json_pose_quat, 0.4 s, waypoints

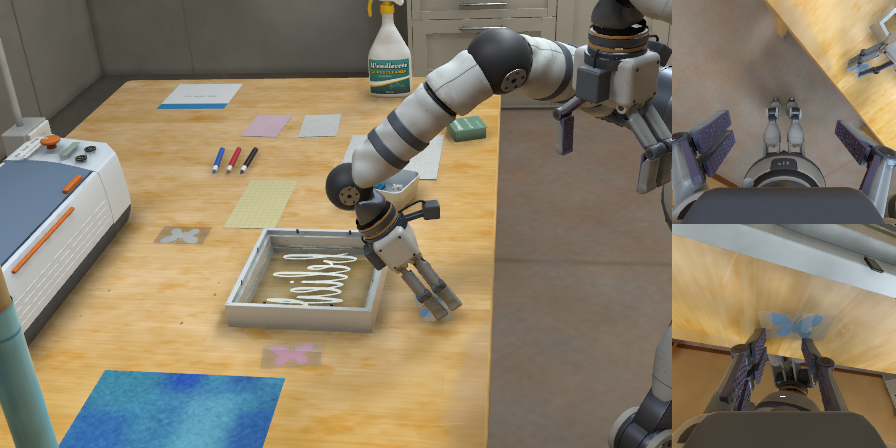R 396 -249 27, -44 33 -83, -53 -85 -6, 46. L 343 -1 308, 0 0 -100, 0 -100 0, 120. Camera 1111 598 773, -47 -74 -48, -82 57 -8
{"right": {"position": [0.396, -0.249, 0.027], "rotation": [0.108, -0.924, 0.253, 0.267], "gripper": 0.046}, "left": {"position": [0.343, -0.001, 0.308], "rotation": [0.001, 1.000, 0.000, 0.000], "gripper": 0.120}}

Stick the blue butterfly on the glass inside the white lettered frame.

{"right": {"position": [0.398, -0.243, 0.027], "rotation": [0.109, -0.924, 0.253, 0.264]}}
